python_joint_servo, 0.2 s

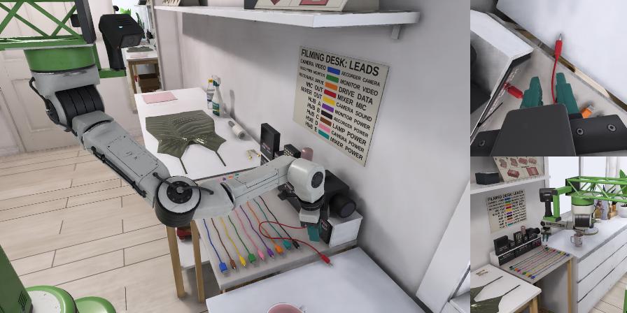R joints 60 62 -82 78 55 -79 61, 922 -284 870, 24 -4 -97, -69 -71 -14, 24. Torso joints 461. Base. Camera 473 -799 1492, 30 82 -48, 94 -35 -1
arm.servo_j([1.051, 1.080, -1.428, 1.361, 0.955, -1.377, 1.064])
arm.gripper.move(0.024)
torso.move(0.461)
base.move(0.000, 0.000, 0.000)

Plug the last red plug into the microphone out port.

arm.servo_j([1.043, 1.088, -1.414, 1.313, 0.980, -1.370, 1.140])
torso.move(0.459)
